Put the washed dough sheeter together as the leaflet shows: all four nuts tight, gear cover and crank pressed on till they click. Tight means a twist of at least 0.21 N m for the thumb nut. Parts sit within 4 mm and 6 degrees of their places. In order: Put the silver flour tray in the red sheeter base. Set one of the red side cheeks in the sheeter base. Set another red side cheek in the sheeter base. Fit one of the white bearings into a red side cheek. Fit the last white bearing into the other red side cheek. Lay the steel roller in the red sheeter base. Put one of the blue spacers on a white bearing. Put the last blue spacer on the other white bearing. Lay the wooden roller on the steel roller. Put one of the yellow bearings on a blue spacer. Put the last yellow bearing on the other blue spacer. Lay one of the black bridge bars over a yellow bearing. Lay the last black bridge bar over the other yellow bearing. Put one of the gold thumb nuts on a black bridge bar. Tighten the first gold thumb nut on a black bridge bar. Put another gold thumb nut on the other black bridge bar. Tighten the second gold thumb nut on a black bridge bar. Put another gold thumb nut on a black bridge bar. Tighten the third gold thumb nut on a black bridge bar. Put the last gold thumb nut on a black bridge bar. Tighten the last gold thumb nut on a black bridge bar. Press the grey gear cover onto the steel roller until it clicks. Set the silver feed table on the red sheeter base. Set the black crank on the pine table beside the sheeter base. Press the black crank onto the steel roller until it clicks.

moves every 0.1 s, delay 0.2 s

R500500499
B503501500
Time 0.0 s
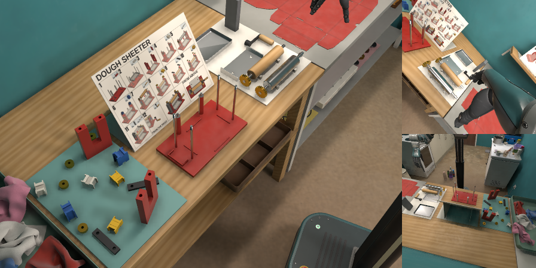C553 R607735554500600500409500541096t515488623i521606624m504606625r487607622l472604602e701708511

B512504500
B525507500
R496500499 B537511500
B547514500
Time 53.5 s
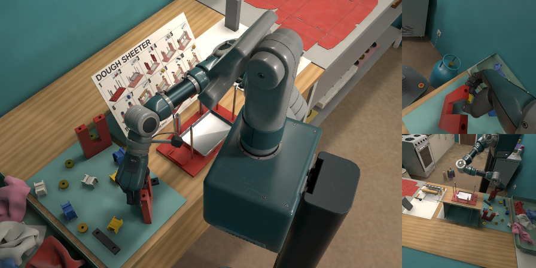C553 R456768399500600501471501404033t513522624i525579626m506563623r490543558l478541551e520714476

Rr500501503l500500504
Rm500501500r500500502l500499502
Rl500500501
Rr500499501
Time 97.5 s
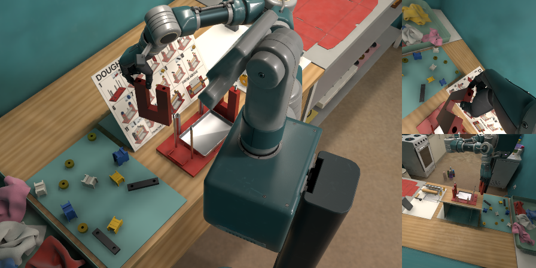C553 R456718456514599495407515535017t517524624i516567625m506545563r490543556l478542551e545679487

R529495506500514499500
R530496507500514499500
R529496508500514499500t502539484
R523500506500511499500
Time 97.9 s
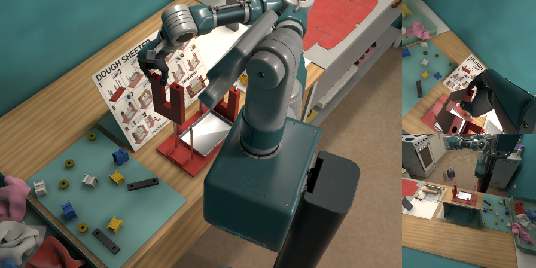C553 R468717460513599492417515554017t517524624i516567625m506545563r490543556l478542551e556678485

R516504504500508499500
R508508500
R502509499
R500505497499500499500
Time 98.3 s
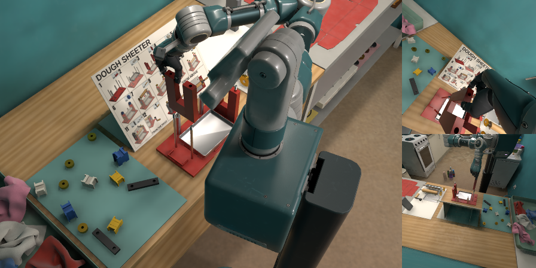C553 R477718463512599491426515566017t515524624i516567625m506545563r490543556l478542551e565676483

hold
R501498498
hold
hold
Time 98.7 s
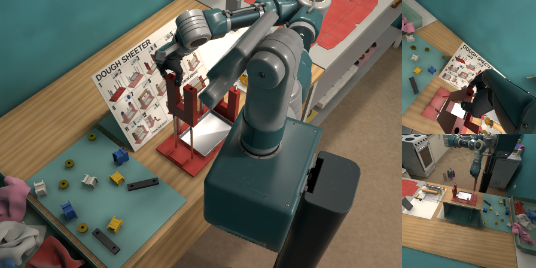C553 R477721463513599490427516566017t515524624i516567625m506545563r490543556l478542551e566676482

hold
R499498498
R499499498
R499500499
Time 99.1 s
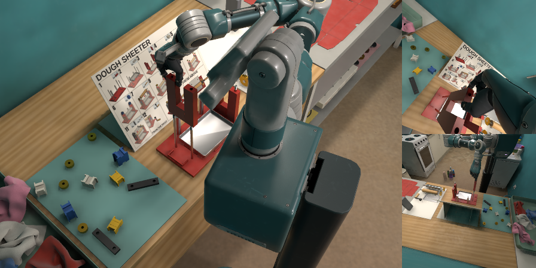C553 R477721463513599490426516566017t515524624i516567625m506545563r490543556l478542551e566676482

R499501499500501500500
R499501498t505539483
R499501497
R499501497499501500500
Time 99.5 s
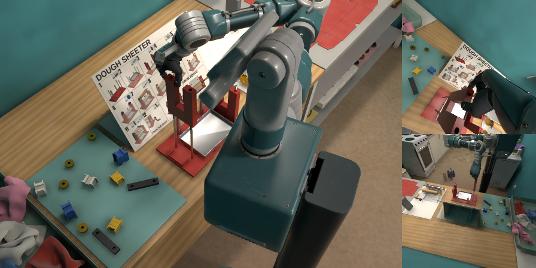C553 R476721463513599490427516566017t515524624i516567625m506545563r490543556l478542551e566677483

R499501498
hold
R500500499
R500499498
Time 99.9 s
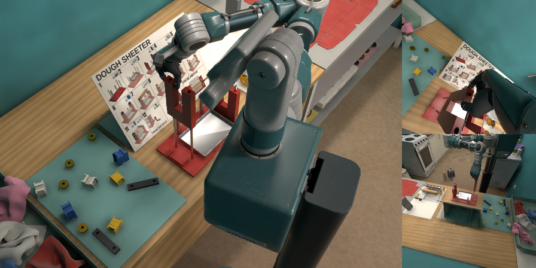C553 R475723463512599489427516567017t515524624i516567625m506545563r490543556l478542551e565677483

hold
hold
hold
hold
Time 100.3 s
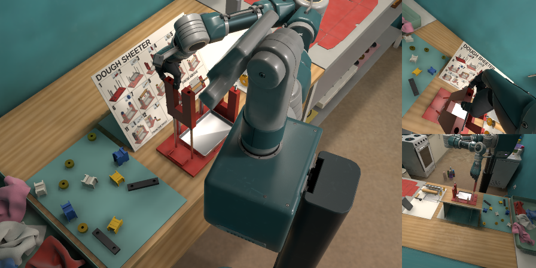C553 R475723463512599489428516567017t515524624i516567625m506545563r490543556l478542551e565677483

R501498499
R502497499
R503497499t506539484i506465484
R503497499
